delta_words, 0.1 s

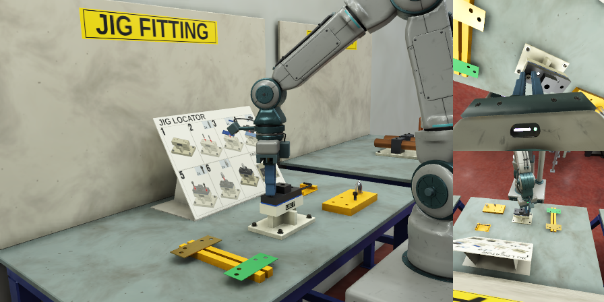R 94 269 939, 0 100 -1, 24 1 97, 11. Camera 376, -1 18 98, 100 4 0

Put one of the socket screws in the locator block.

R right 0 ccw 3 close 11
